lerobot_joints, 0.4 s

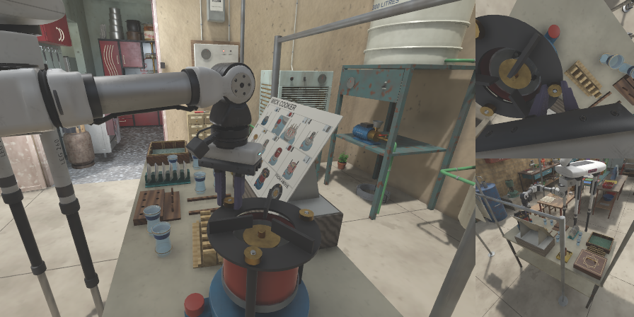R joints 49 98 -86 96 -81 93 -36, 766 -7 225, 0 0 -100, -99 12 0, 25. Torso joints 688. Base. Camera 885 -406 471, -24 91 -35, 97 26 2
{"j1.pos": 49.4, "j2.pos": 98.1, "j3.pos": -85.7, "j4.pos": 96.2, "j5.pos": -81.3, "j6.pos": 93.4, "j7.pos": -35.6, "grip.pos": 23, "t1.pos": 688.0, "forward.pos": 0.0, "left.pos": 0.0, "turn_left.pos": 0.0}

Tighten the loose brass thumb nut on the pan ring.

{"j1.pos": 49.6, "j2.pos": 101.0, "j3.pos": -88.4, "j4.pos": 96.3, "j5.pos": -79.1, "j6.pos": 90.1, "j7.pos": 20.4, "grip.pos": 0, "t1.pos": 687.7, "forward.pos": 0.1, "left.pos": 0.1, "turn_left.pos": 0.0}
